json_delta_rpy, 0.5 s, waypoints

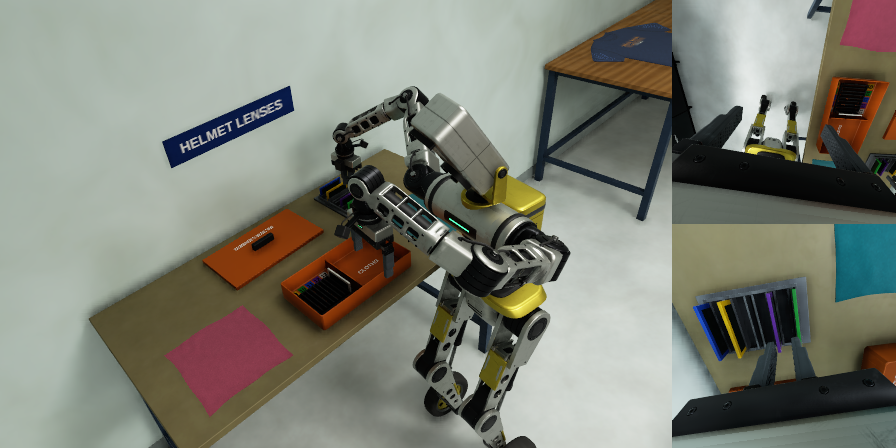R 55 -652 122, 0 1 -100, -24 97 1, 22. L 403 23 400, 0 0 -100, 0 -100 0, 110. Base. Camera 895 805 1215, -37 -71 -61, -84 53 -11

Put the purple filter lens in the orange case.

{"right": {"position": {"x": -10.7, "y": -14.7, "z": -31.0}, "rotation": {"roll": -0.3, "pitch": 0.2, "yaw": -0.7}}, "left": {"position": {"x": 0.2, "y": -0.1, "z": -0.2}}, "base": {"forward": 0.2, "left": 0.1, "turn_left": 0.0}}
